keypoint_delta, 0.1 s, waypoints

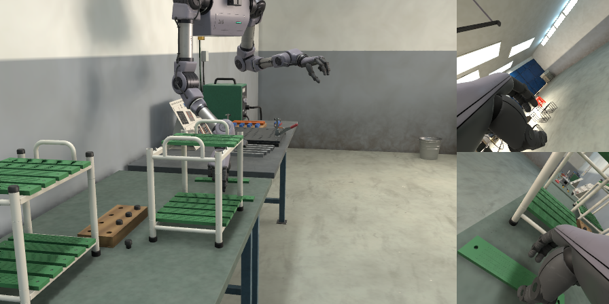R -19 506 1720, 0 100 -1, -19 -1 -98, 50, tips 15 14 124, 23 79 125, 5 79 126, -11 40 66, -27 38 60. L 428 126 2198, 41 77 -48, -42 63 65, 43, tips 15 -18 124, 23 -76 126, 5 -75 126, -11 -40 66, -27 -38 60. Base. Camera 556, 0 21 98, 100 0 0

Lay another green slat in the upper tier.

R501519499502500505500500496t500500500i500500500m500500500r500500500l500500500 L500500500503497496498502502t500500500i500500500m500500500r500499499l500500499 B500500500
